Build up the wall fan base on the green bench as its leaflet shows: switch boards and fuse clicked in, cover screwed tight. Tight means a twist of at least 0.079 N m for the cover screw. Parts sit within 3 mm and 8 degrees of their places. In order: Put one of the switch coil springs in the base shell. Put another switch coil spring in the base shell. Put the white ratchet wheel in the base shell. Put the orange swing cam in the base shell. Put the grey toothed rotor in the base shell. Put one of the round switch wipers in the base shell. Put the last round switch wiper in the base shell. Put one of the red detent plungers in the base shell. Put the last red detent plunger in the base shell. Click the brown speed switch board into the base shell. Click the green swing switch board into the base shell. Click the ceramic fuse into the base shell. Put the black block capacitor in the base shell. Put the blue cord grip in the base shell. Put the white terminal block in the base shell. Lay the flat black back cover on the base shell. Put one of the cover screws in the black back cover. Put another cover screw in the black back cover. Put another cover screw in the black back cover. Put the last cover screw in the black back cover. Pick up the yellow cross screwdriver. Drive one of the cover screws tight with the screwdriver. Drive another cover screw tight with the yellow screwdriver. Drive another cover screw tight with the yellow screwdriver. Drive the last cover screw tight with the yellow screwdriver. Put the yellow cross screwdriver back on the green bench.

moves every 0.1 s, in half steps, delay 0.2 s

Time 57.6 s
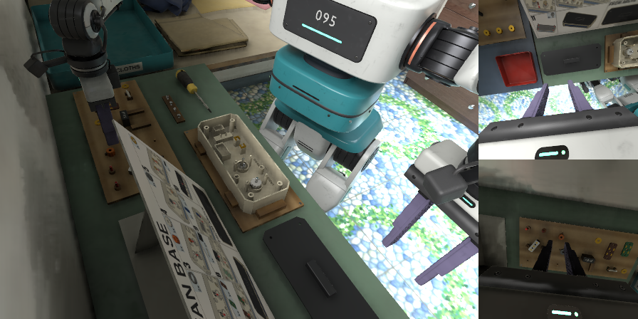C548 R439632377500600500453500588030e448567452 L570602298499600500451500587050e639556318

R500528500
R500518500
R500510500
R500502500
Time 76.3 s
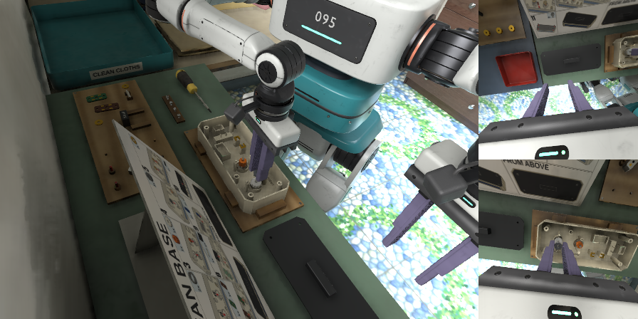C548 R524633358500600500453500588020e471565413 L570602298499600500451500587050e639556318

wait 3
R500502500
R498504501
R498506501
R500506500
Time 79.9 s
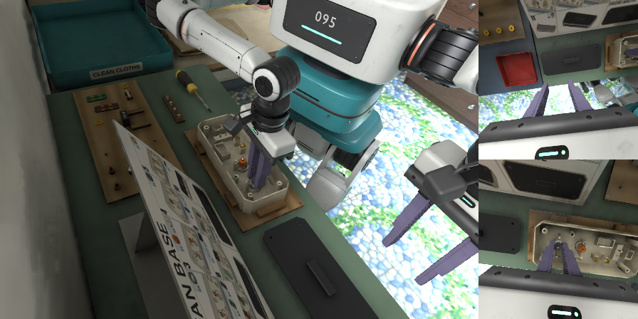C548 R524639359500600500453500588020e471568413 L570602298499600500451500587050e639556318

hold
R500500500
hold
hold
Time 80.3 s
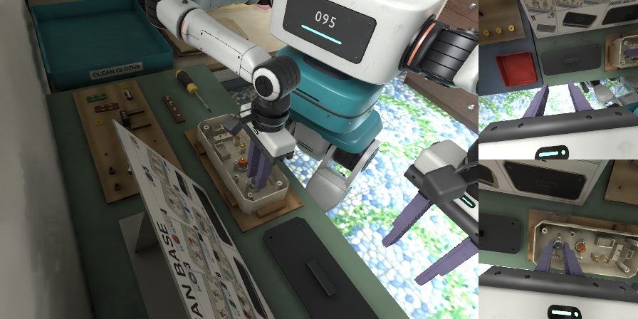C548 R524639359500600500453500588028e471568413 L570602298499600500451500587050e639556318

hold
R500496500
R503488500
R503478500
R498470501500500500504
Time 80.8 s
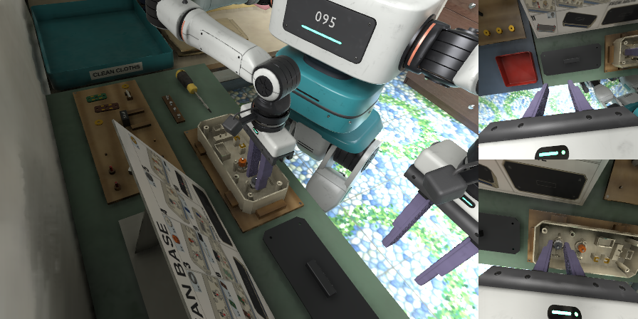C548 R524639359500600500453500588029e471568413 L570602298499600500451500587050e639556318

R489464505
R475464510
R459476519
R447492525501500502497
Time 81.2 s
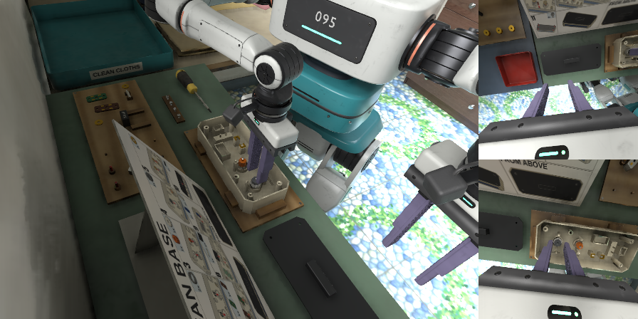C548 R523631359500600499453501588033e469564415 L570602298499600500451500587050e639556318

R435500529
R429502531
R423502532
R419500537
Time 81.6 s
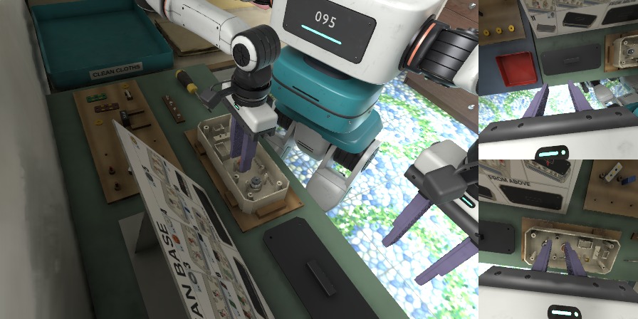C548 R512630364500600499453500588032e463564422 L570602298499600500451500587050e639556318

R417498541
R415498543
R412498542
R408500543502500499504
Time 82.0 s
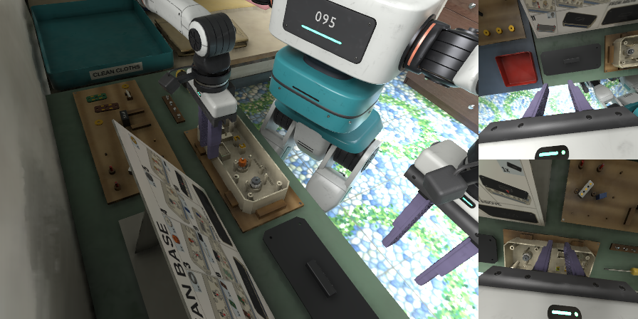C548 R492629373500600499453501588030e452565441 L570602298499600500451500587050e639556318

R405500545
R403502543e485498569
R403502543
R406500544
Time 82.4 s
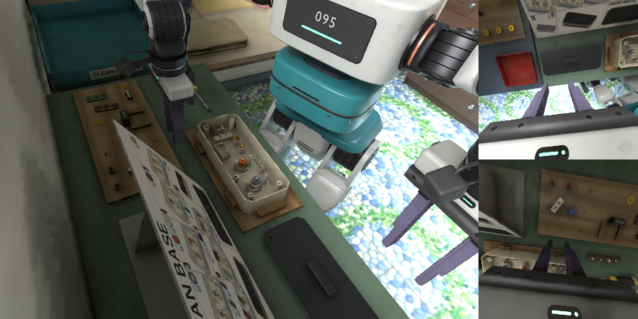C548 R474629382501600500452501588030e448566453 L570602298499600500451500587050e639556318

R408500543
R411502540
R413500539
R416498537501500502503
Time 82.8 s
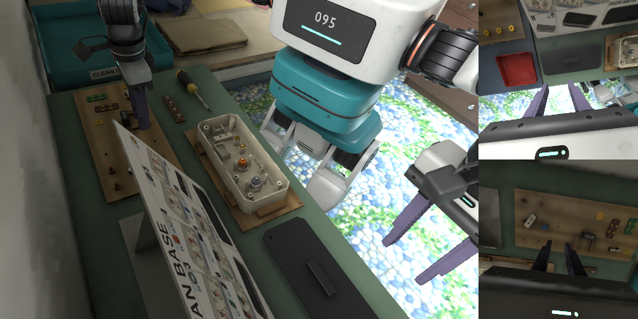C548 R450630392501600500452501588034e446567469 L570602298499600500451500587050e639556318

R422498535
R430502532
R437508529500500503500
R445516526500500503496
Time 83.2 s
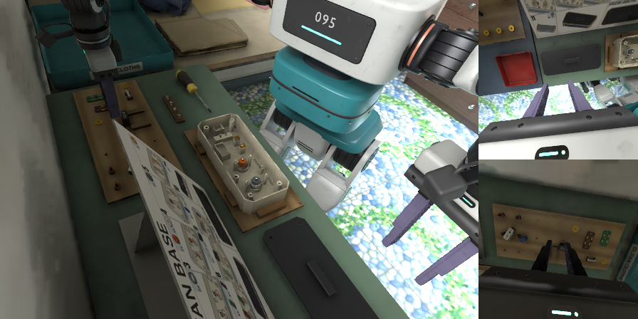C548 R434629400501600500452500588034e446568474 L570602298499600500451500587050e639556318

R464532515
R485544506e500508503
R496542501501500502505
R498534501500500500514
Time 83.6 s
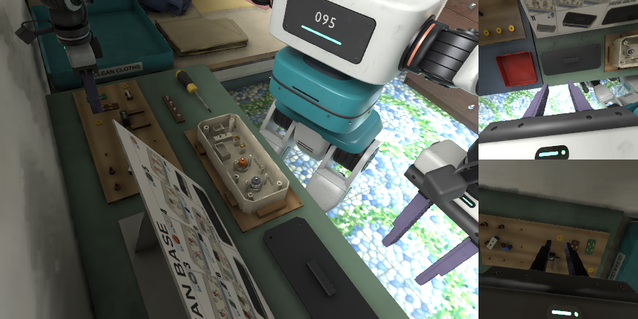C548 R423633405500600500452500588037e446570477 L570602298499600500451500587050e639556318

R500524500
R500514500
hold
R500502500500500500485
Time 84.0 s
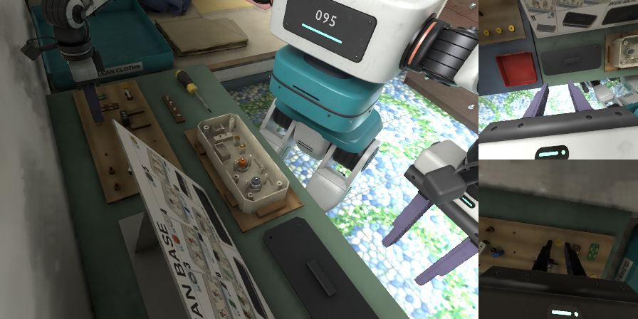C548 R422641405500600500452500588033e446571476 L570602298500600500451500587050e639556318

hold
hold
hold
hold
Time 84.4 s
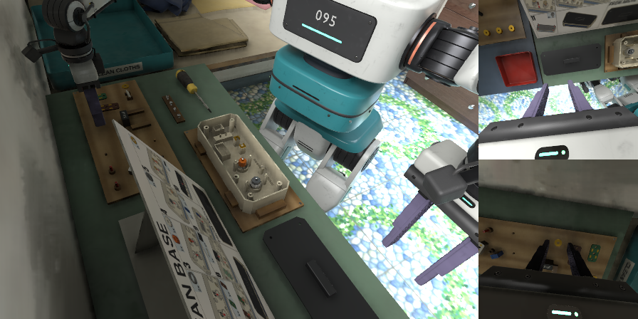C548 R422642405500600500452500588032e446572476 L570602298499600500451500587050e639556318

hold
R500502500
R499506498
R499510498
R499510498
R499510498
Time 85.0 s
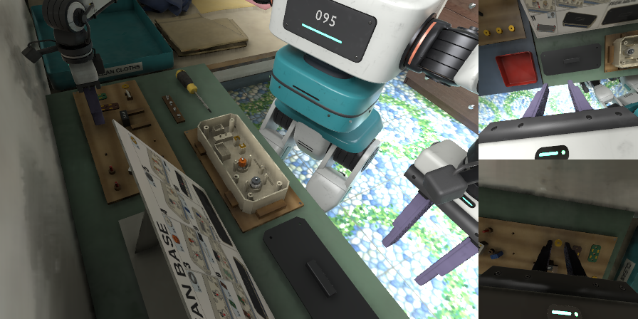C548 R422643405500600500452500588031e446572476 L570602298499600500451500587050e639556318

R502508499
R502506499
R500504500
R497504500
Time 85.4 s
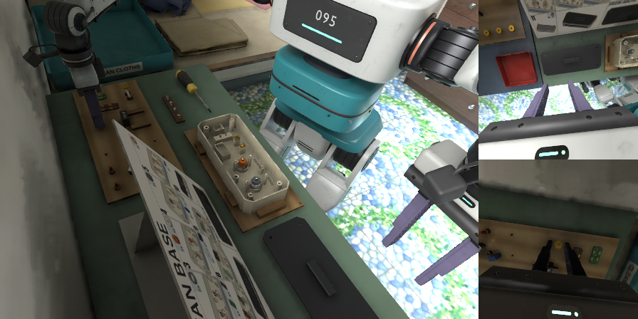C548 R422645405500600500452500588031e446573476 L570602298499600500451500587050e639556318

hold
R500502500
hold
R501502502
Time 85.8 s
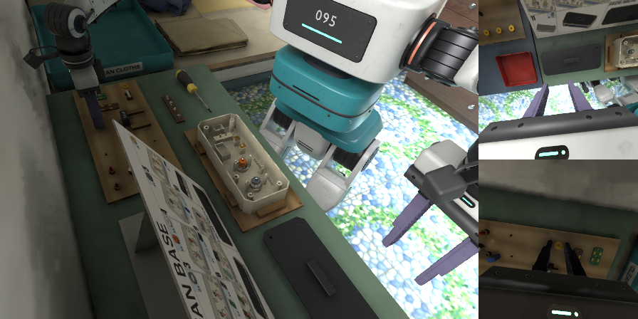C548 R422645405500600500452500588031e446573476 L570602298499600500451500587050e639556318

R500502500
R500502500
R500502500
hold
hold
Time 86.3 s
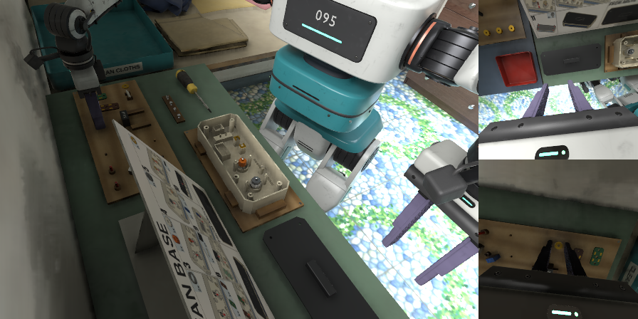C548 R422646405500600500452500588031e446573476 L570602298499600500451500587050e639556318

R500504500
hold
R500500500
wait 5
R500500500500500500469
hold
hold
hold
hold
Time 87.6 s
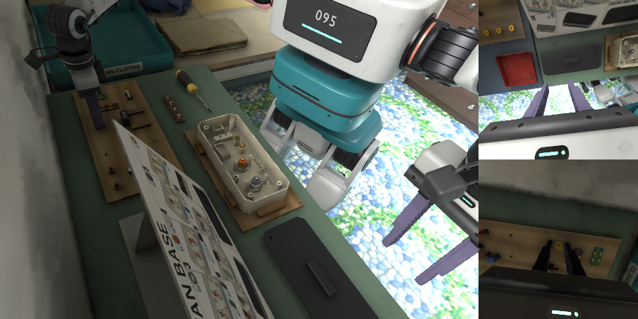C548 R422646405500600500452500588028e446573476 L570602298499600500451500587050e639556318

hold
hold
hold
hold
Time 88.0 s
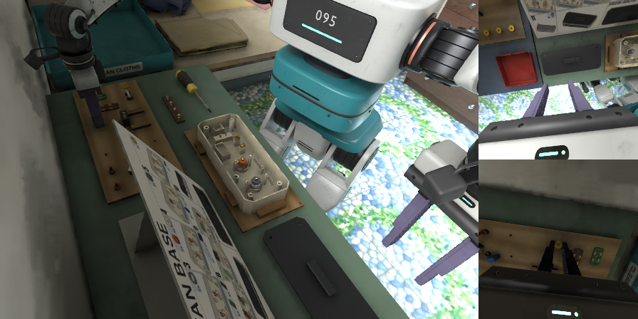C548 R422646405500600500452500588019e446573476 L570602298499600500451500587050e639556318

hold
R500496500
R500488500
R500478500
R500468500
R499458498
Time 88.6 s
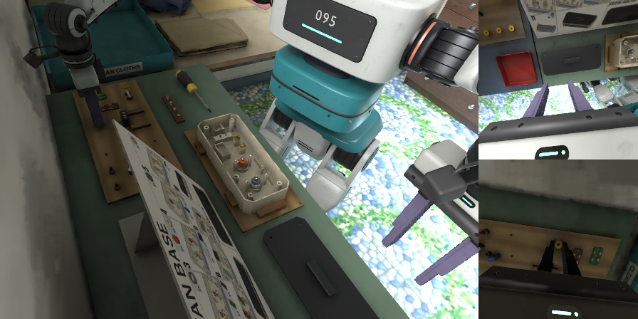C548 R422645405500600500452500588019e446573476 L570602298499600500451500587050e639556318

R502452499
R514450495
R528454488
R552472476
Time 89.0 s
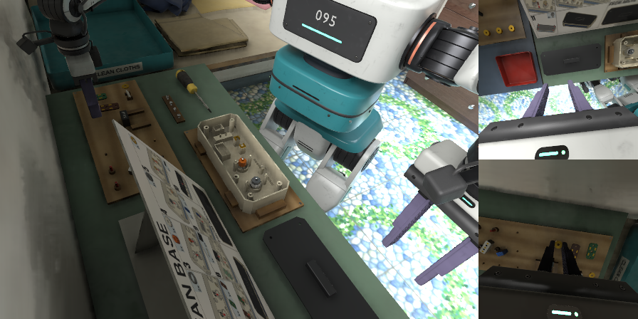C548 R422636405500600500452500588019e446570476 L570602298499600500451500587050e639556318

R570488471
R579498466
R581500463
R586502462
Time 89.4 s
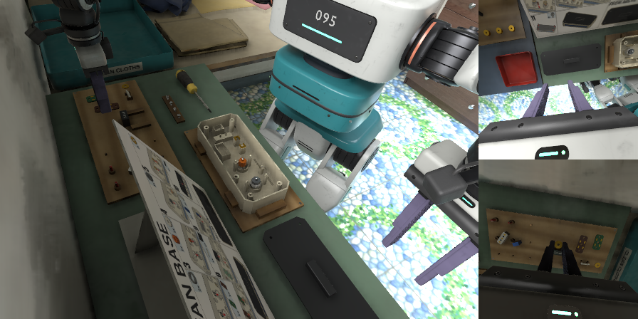C548 R433629400499600500452500588019e446568474 L570602298500600500451500587050e639556318

R588504462e501494463
R589502460e502492454
R591498456e505494448
R594502456e507498441
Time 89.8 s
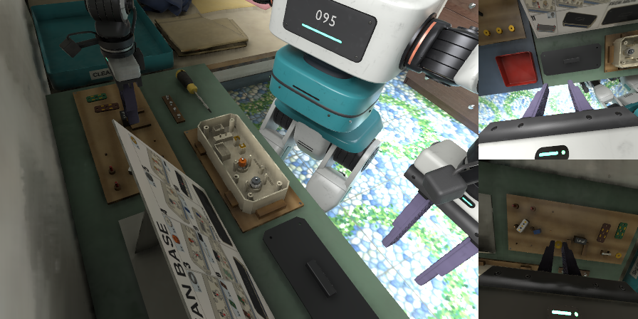C548 R451630392500600500452500588019e446567467 L570602298500600500451500587050e639556318

R594502456500500500500e511498436
R593500454e517494430
R594500456
R592498457
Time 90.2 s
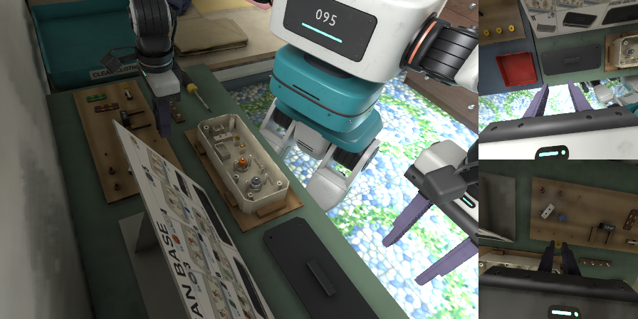C548 R472630382499600500452499588019e448566453 L570602298499600500451500587050e639556318

R589500457
R586502459
R583500461
R578498465
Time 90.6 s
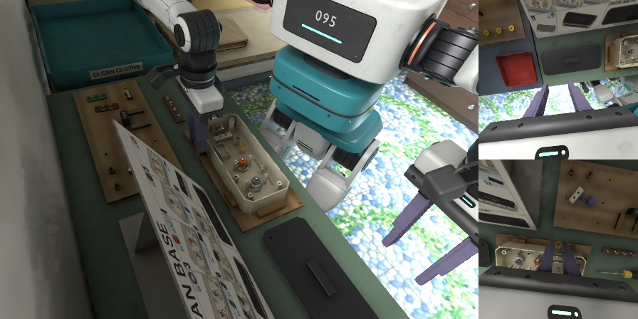C548 R492630373499600500453499588019e453565437 L570602298500600500451500587050e639556318

R575498467
R569498469
R561500472
R554504476
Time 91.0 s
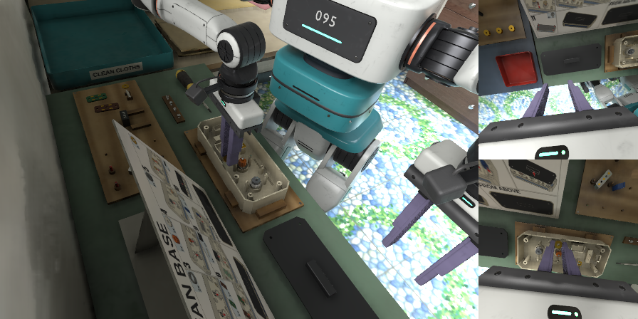C548 R510630365499600500452499588019e462565423 L570602298500600500451500587050e639556318

R548508481
R532516487
R515522494
R506520498
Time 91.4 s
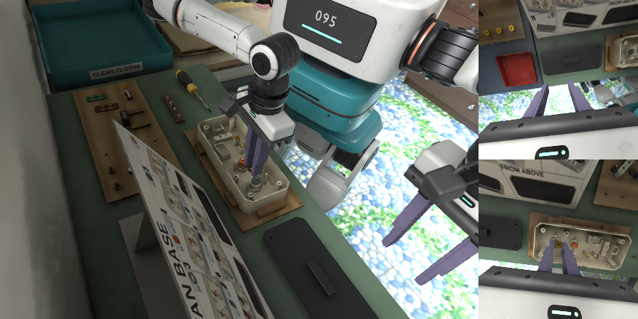C548 R522630359499600500452499588019e470565414 L570602298500600500451500587050e639556318

R503514500
R501508502
hold
hold
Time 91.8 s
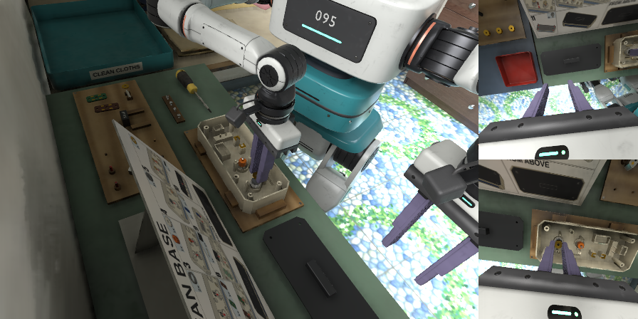C548 R525634359500600500452500588019e471567413 L570602298499600500451500587050e639556318

hold
R500500500
R501504502
R501506502
R500506500
R498504501
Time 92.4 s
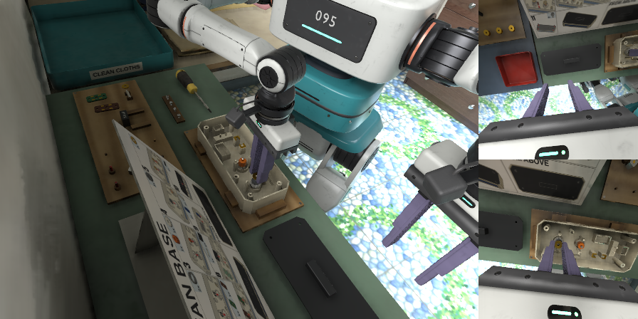C548 R525635359500600500452500588019e471568413 L570602298499600500451500587050e639556318

R501504502
R501504502
R500504500
R499506498
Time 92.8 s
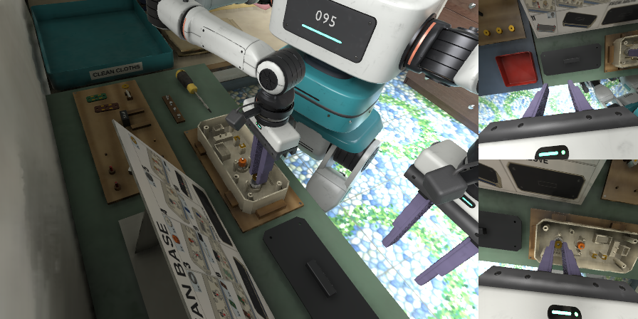C548 R525636359500600500452500588019e471568413 L570602298499600500451500587050e639556318

R500508500
R500506500
hold
R500502500
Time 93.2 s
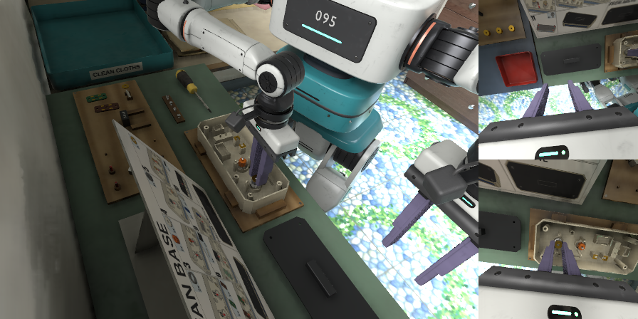C548 R525637359499600500452500588019e471569413 L570602298499600500451500587050e639556318

R500502500
R500502500
R500502500
hold
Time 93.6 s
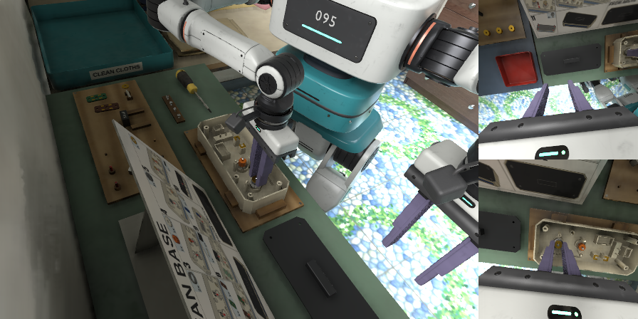C548 R525638359500600500452500588019e471569413 L570602298499600500451500587050e639556318

hold
R501502502500500500514
R501502502500500500506
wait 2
R500500500
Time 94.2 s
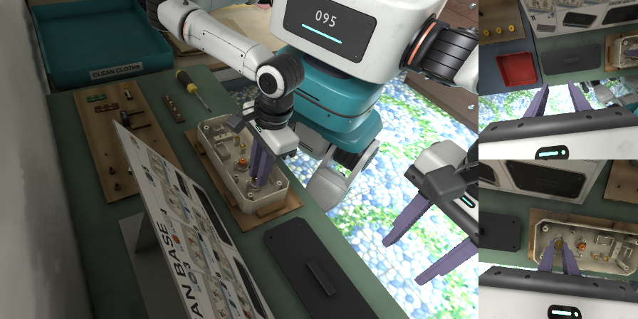C548 R525638359499600500452500588020e471569413 L570602298499600500451500587050e639556318

hold
R500498500500500500506
R500500500
hold
hold
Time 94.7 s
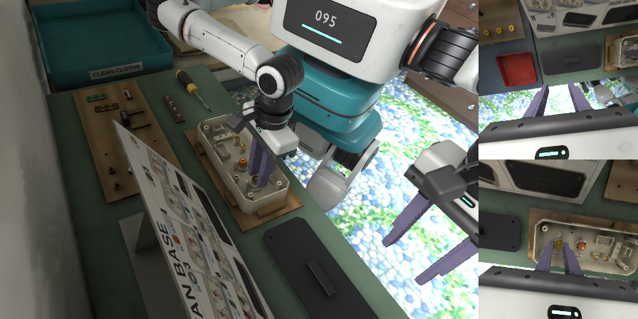C548 R525638359499600500452500588025e471569413 L570602298499600500451500587050e639556318

hold
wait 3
R500496500
R500488500
R498480501
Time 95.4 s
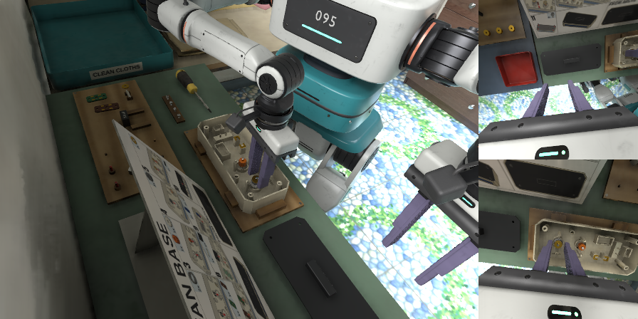C548 R525638359499600500452500588031e471569413 L570602298499600500451500587050e639556318

R497474502
R489470508
R480470517
R469480529
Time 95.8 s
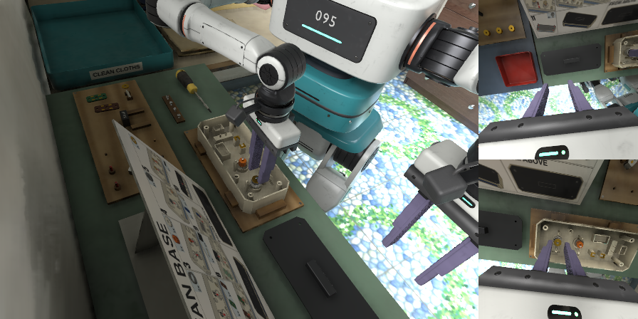C548 R524632360499600500452500588031e470566414 L570602298499600500451500587050e639556318

R459492539
R452500546
R450502550
R445502554e459496560
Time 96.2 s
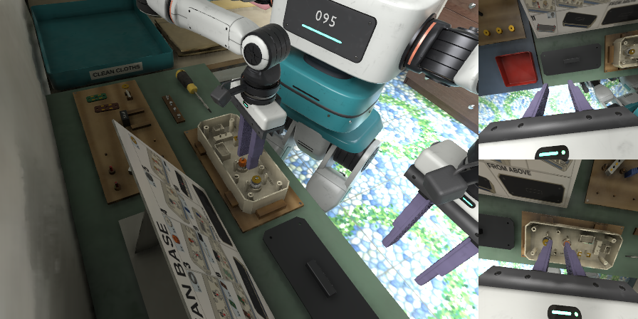C548 R517630367500600500452500588031e465565420 L570602298499600500451500587050e639556318

R439500555
R435500558
R435502560
R430500564
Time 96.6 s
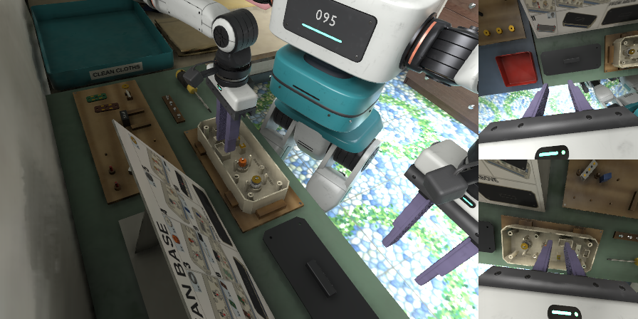C548 R504630379500600499452500588031e455565434 L570602298499600500451500587050e639556318

R426498569
R425498570
R425498567
R425498567
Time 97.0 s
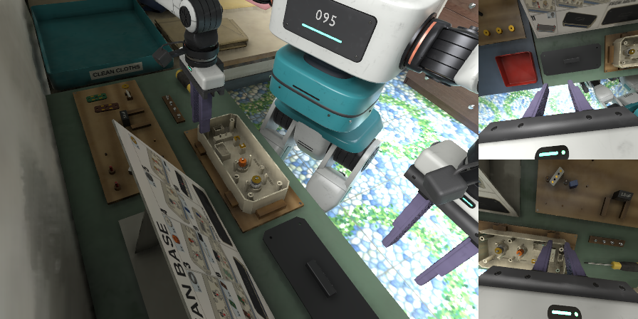C548 R488630393500600499452500588031e447566454 L570602298499600500451500587050e639556318

R425500567e502502597
R425502570e509502596
R425502570e516502592
R423500568
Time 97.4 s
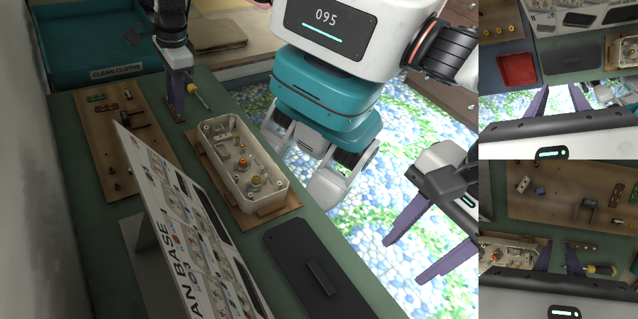C548 R471629408500600499452501588031e446568477 L570602298499600500451500587050e639556318

R424496566
R426498565
R430500564
R433502562
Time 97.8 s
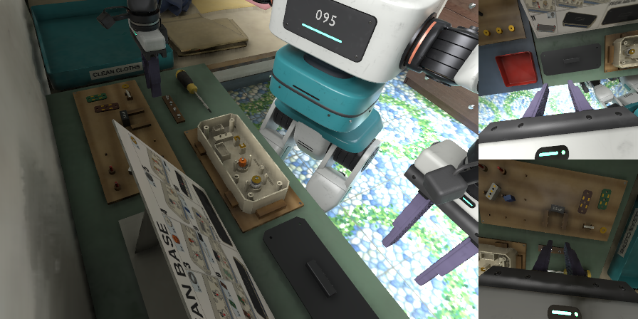C548 R455629423500600499452501588031e450569497 L570602298499600500451500587050e639556318

R437502559
R440502557
R445502554
R452508546
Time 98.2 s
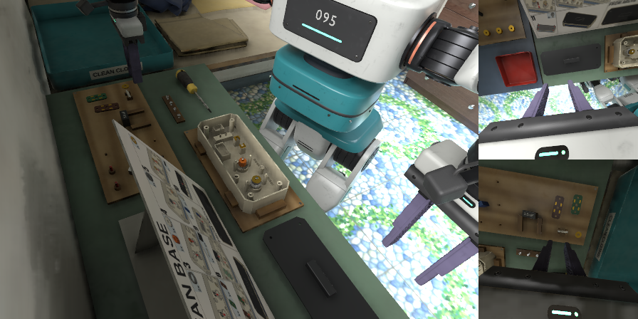C548 R440630437500600500452500588031e456570509 L570602298499600500451500587050e639556318

R459518536
R475532520
R490542507
R497540502
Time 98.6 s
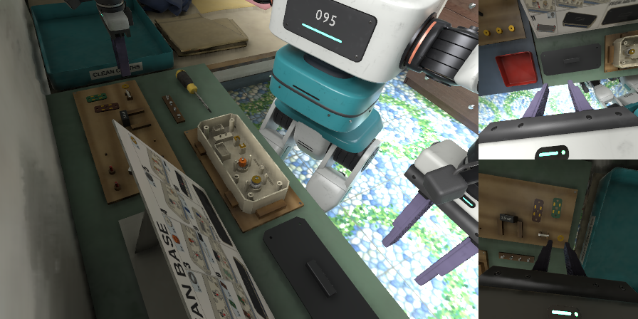C548 R430633446500600500452500588031e460571515 L570602298499600500451500587050e639556318

R500530500
R502520499
R500512500
hold
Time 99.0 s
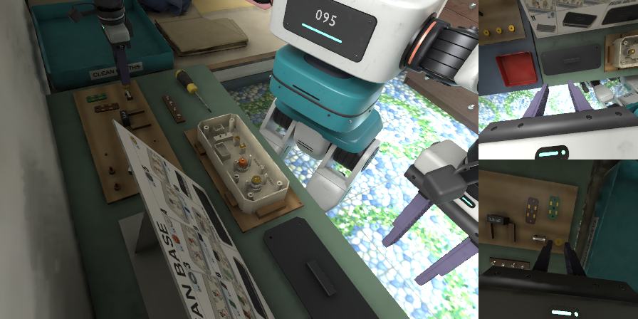C548 R430640446500600500452500588031e460571515 L570602298499600500451500587050e639556318

R500502500
hold
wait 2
R500504500
R498508501
